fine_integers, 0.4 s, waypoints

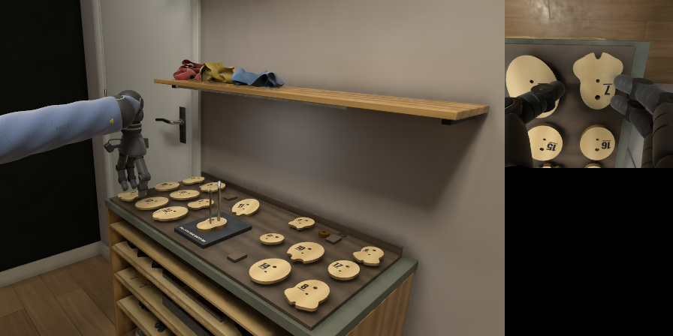R 905 -99 52, 2 0 -100, 30 95 1, 63, tips 0 -44 176, 15 42 178, -15 42 178. Base. Camera 160 -939 441, 84 47 -28, 50 -86 4
90489,-9887,5176,4700,30857,97,6291,0,-4375,17638,1517,4174,17760,-1517,4160,17778,0,0,0

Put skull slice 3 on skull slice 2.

90485,-9953,5189,4827,30827,107,6356,0,-4402,17642,1517,4208,17765,-1517,4193,17783,7092,-1854,11
